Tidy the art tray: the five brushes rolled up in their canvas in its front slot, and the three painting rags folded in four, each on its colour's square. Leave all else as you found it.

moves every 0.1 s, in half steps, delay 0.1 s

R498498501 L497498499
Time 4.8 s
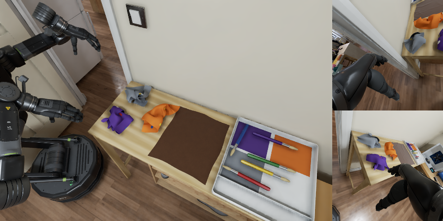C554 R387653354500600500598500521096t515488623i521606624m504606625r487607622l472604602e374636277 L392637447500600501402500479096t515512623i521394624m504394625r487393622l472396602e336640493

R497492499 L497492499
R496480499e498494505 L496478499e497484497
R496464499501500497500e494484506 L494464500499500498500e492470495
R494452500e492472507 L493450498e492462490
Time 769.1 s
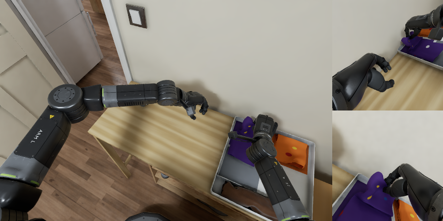C554 R592674353524586545541449576001t512535626i524551626m507551627r490543556l478542551e574632233 L527658358517598492420509441029t515475624i523431625m507431625r490460566l479461560e421604333

R506500511
hold
hold
hold
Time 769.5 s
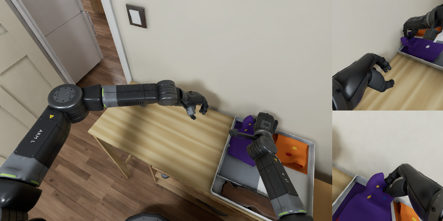C554 R593674355524586545541449576001t512535626i524551626m507551627r490543556l478542551e572632236 L527658358517598492420509441029t515475624i523431625m507431625r490460566l479461560e421604333

R499498498
hold
R496496495
R492496490
R489496483501498497500
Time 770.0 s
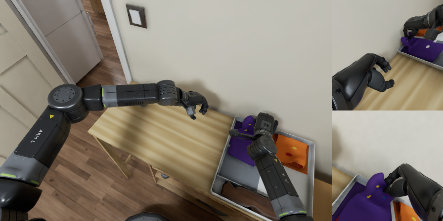C554 R593674354524586545541449576001t512535626i524551626m507551627r490543556l478542551e572632236 L527658358517598492420509441029t515475624i523431625m507431625r490460566l479461560e421604333

R484498478
R482500474
R482500474
R482500474
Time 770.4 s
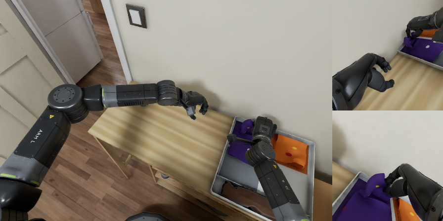C554 R590674350524585546540448576001t512535626i524551626m507551627r490543556l478542551e574633231 L527658358517598492420509441029t515475624i523431625m507431625r490460566l479461560e421604333

R482502474
R480500475
R480500475502502499500e506502481
R480502475
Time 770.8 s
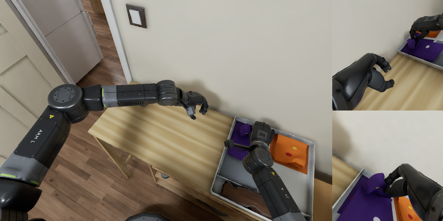C554 R587675344524585546540448575001t512535626i524551626m507551627r490543556l478542551e576635226 L527658358517598492420509441029t515475624i523431625m507431625r490460566l479461560e421604333

R482504474500502500500
R485504476
R485504476
R485506476
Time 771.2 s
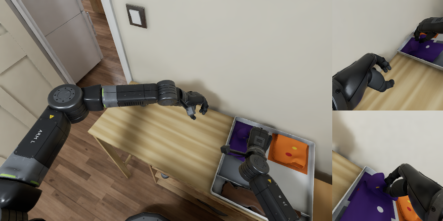C554 R584676339525585546541448575001t512535626i524551626m507551627r490543556l478542551e577636222 L527658358517598492420509441029t515475624i523431625m507431625r490460566l479461560e421604333

R483510476
R484512478
R486510479
R488508483
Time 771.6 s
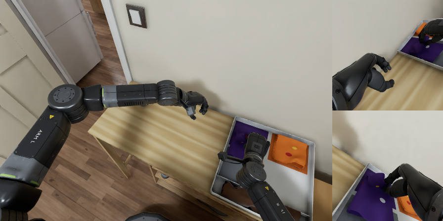C554 R581679334525585546541448575001t512535626i524551626m507551627r490543556l478542551e577637218 L527658358517598492420509441029t515475624i523431625m507431625r490460566l479461560e421604333

R490504489
hold
R497498497
hold
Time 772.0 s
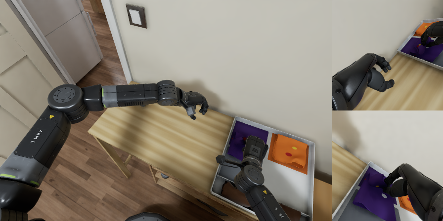C554 R580680332525585546541448575001t512535626i524551626m507551627r490543556l478542551e577638216 L527658358517598492420509441029t515475624i523431625m507431625r490460566l479461560e421604333

hold
R496500495505500496500
R493500492512502493500
R492502490514502493500
R492502490514500493500
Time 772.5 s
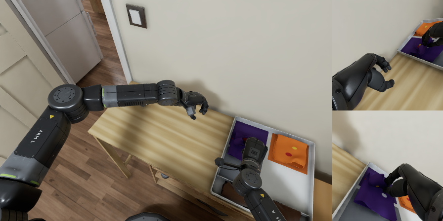C554 R579680331528582550540442571001t512535626i524551626m507551627r490543556l478542551e576640214 L527658358517598492420509441029t515475624i523431625m507431625r490460566l479461560e422604333

R492502490514500491500e491516488
R491502493514500491500
R494500496
R497500497504500499500
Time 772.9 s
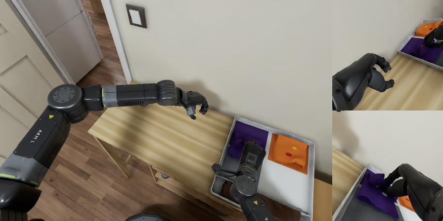C554 R578681330532575558536434566001t512535626i524551626m507551627r490543556l478542551e574644211 L527658358517598492420509441029t515475624i523431625m507431625r490460566l479461560e422604333

hold
hold
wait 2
Rt503513496i499498499m499497497r500499502l500499501
Rt503502498i500507500m499507498r500499504l501498505
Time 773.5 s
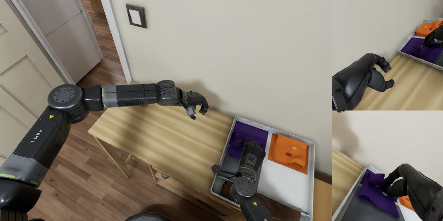C554 R578681330532574559536433565001t512535626i524551626m507551627r490543556l478542551e574645211 L527658358517598492420509441029t515475624i523431625m507431625r490460566l479461560e422604333

Rt503494499i500513501m499513499r500497507
Rt503492499i500513499m499513499r500498508l501499507
Rt501491500i500511499m500509500r500499505
Rt500496500i500504499m500503500r500500502l500499502
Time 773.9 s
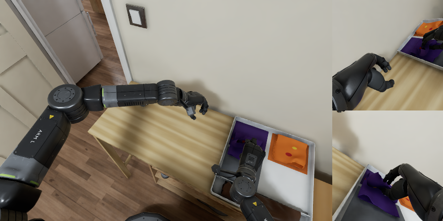C554 R578681330532574559536433565018t515530624i524564626m506564625r490540564l479539558e574645211 L527658358517598492420509441029t515475624i523431625m507431625r490460566l479461560e422604333

Rr500500501l500500501
Ri500499500r500500501
R494496494
R490496489
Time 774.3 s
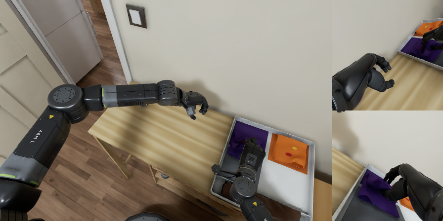C554 R578681329532574559536433565023t515528624i524566625m506566625r490540566l479539559e574645211 L527658358517598492420509441029t515475624i523431625m507431625r490460566l479461560e422604333

R488494483
R488494479
R485494476500498500500
R485496476
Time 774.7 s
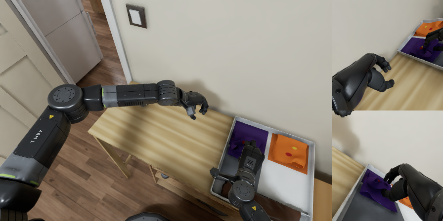C554 R576680326532574559536433565023t515528625i524566625m506566625r490540566l479539560e575645208 L527658358517598492420509441029t515475624i523431625m507431625r490460566l479461560e422604333

R486496478498500501500
R486498479
R486498479498500501500
R488496479498500501500
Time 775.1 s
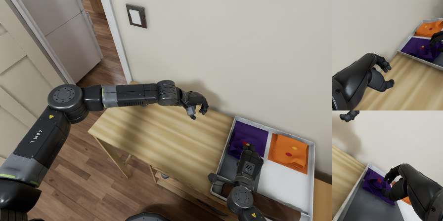C554 R573680321532575558536434566023t515528625i524565625m506566625r490540566l479539560e575644204 L527658358517598492420509441029t515475624i523431625m507431625r490460566l479461560e422604333

R488492479496500501500
R486488479493500505500e512480491
R486486479491500505500
R488482483489500506500
